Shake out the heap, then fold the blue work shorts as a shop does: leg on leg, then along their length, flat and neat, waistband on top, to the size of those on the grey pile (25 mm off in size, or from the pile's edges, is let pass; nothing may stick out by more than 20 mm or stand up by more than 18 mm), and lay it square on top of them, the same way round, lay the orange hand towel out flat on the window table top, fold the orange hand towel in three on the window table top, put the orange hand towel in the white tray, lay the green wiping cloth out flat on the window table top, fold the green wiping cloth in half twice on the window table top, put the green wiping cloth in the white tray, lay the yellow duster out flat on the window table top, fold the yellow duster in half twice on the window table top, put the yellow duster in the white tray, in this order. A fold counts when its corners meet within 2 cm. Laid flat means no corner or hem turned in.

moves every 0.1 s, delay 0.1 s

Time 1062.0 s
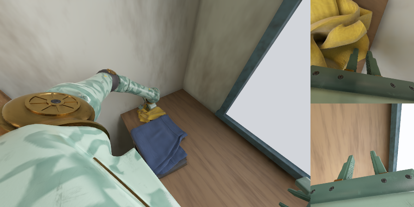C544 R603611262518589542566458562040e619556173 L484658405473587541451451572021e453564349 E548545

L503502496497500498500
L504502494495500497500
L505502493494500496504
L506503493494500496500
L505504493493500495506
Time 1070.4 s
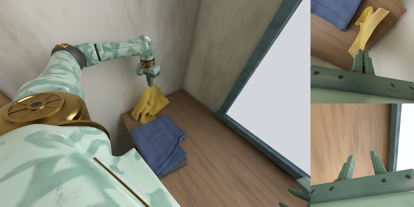C544 R603611262518589542566458562040e619556173 L495595386509599506417504556002e428540346 E548545

L503469498501486494500
L504472499502486494500
L504473499503485494500
L504473499503485493500
L504472499503485493500
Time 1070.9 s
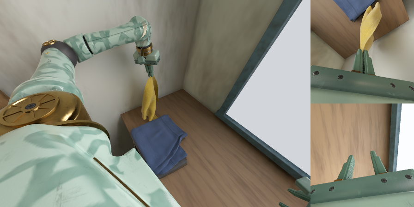C544 R603611262518589542566458562040e619556173 L496579385518598513406513532002e424537344 E548545

L504471498503485493500
L504472497503485494500
L503473497503486494500
L502475498503486494500
L501480499503488495500
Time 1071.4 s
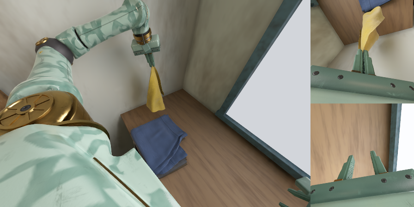C544 R603611262518589542566458562040e619556173 L498564384525594525403524507002e423535343 E548545

L502485499502492496500
L502492499501496498500e501496500
hold
L500499500
hold
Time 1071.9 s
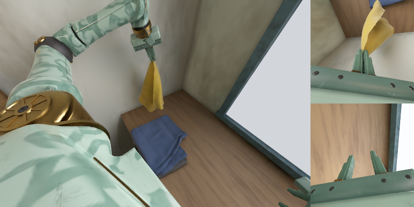C544 R603611262518589542566458562040e619556173 L499558384526591531405529495002e423534343 E548545

hold
hold
hold
hold
hold
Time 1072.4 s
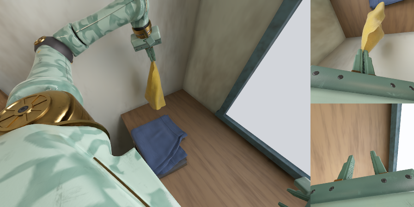C544 R603611262518589542566458562040e619556173 L499558384526591531404529495002e423534343 E548545

hold
R500499500 L499498499
R500495500 L500493499
R500488499e498494499 L500487499e502490500
R500482499e496488497 L500482499e501484500
